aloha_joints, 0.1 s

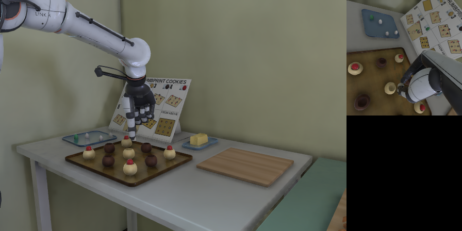R joints -3 10 97 2 61 -57, 621 96 92, -15 -10 -98, 80 57 -18, 0, tips 22 52 176, 23 82 177, 10 63 89, -14 60 80, -31 59 73. Torso joints 320. Base. Camera -85 -568 343, 81 56 -19, 57 -82 -1
[-0.052, 0.174, 1.685, 0.036, 1.061, -1.001, 0.00, 0.022, 0.052, 0.176, 0.023, 0.082, 0.177, 0.010, 0.063, 0.089, -0.014, 0.060, 0.080, -0.031, 0.059, 0.073, 0.320, 0.000, 0.000, 0.000]

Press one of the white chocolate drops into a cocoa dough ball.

[0.030, 0.158, 1.698, 0.002, 1.126, -1.081, 0.00, 0.023, 0.062, 0.173, 0.024, 0.074, 0.174, 0.009, 0.063, 0.090, -0.015, 0.061, 0.079, -0.030, 0.059, 0.073, 0.320, 0.000, 0.000, 0.000]
